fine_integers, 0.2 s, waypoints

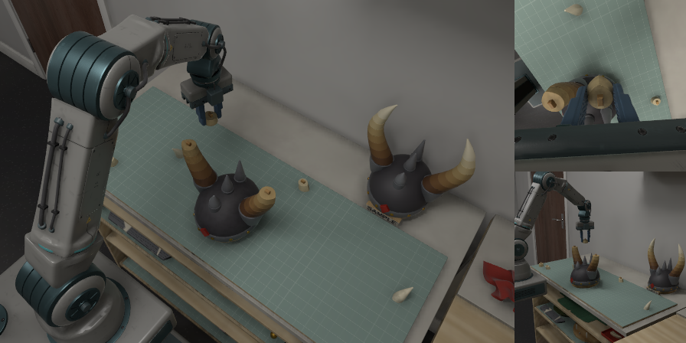R 556 89 257, 1 0 -100, 95 -32 1, 33. Base. Camera 9 -441 1042, 49 34 -80, 59 -80 2
55632,8895,25680,25462,18308,129,3293,0,0,0

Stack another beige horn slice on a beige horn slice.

51502,9456,28370,24040,20149,133,2253,-1,2,-3
